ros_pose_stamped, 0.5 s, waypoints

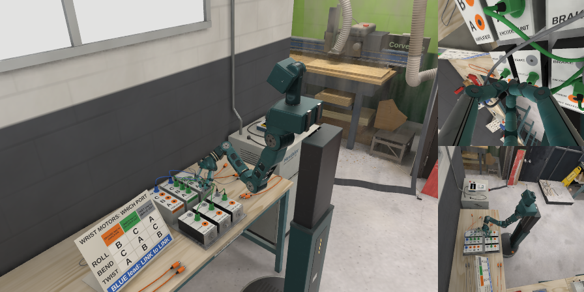R 457 102 196, -17 61 -77, -73 -61 -32, 7, tips 0 -15 153, 4 2 149, -13 8 152. Base. Camera -559 1183 1252, 56 -67 -48, -78 -63 -2
pose: {position: {x: 0.4572, y: 0.1018, z: 0.1965}, orientation: {x: -0.873, y: 0.352, z: 0.207, w: 0.267}}
gripper: {position: 0.0070}
thumb: {thumb_x: 0.0000, thumb_y: -0.0152, thumb_z: 0.1527}
index: {index_x: 0.0043, index_y: 0.0025, index_z: 0.1485}
middle: {middle_x: -0.0132, middle_y: 0.0076, middle_z: 0.1522}
base: {forward: 0.0000, left: 0.0000, turn_left: 0.000}

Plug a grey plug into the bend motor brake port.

pose: {position: {x: 0.4568, y: 0.1021, z: 0.1828}, orientation: {x: -0.878, y: 0.356, z: 0.185, w: 0.259}}
gripper: {position: 0.0000}
thumb: {thumb_x: 0.0000, thumb_y: -0.0073, thumb_z: 0.1493}
index: {index_x: 0.0023, index_y: 0.0011, index_z: 0.1474}
middle: {middle_x: -0.0030, middle_y: 0.0015, middle_z: 0.1470}
base: {forward: -0.0001, left: 0.0000, turn_left: 0.000}
